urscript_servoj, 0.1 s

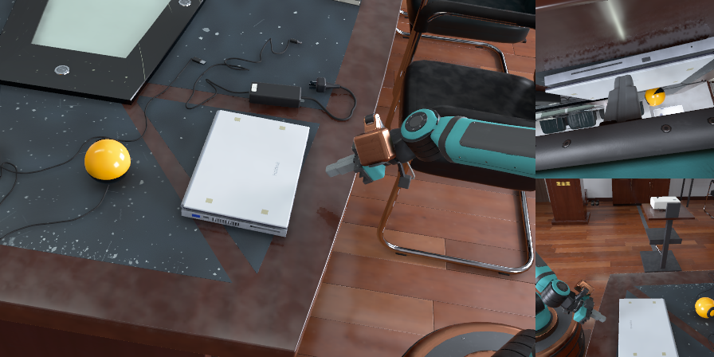R joints -1 -13 133 59 34 -83, 595 121 72, 55 50 -67, -67 74 0, 0. Camera -35 870 1065, 51 -45 -73, -60 -80 8
servoj([-0.0256, -0.2226, 2.3219, 1.0288, 0.5988, -1.4569])
rq_move(255)

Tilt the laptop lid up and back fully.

servoj([-0.0284, -0.1954, 2.3277, 1.0812, 0.5827, -1.5199])
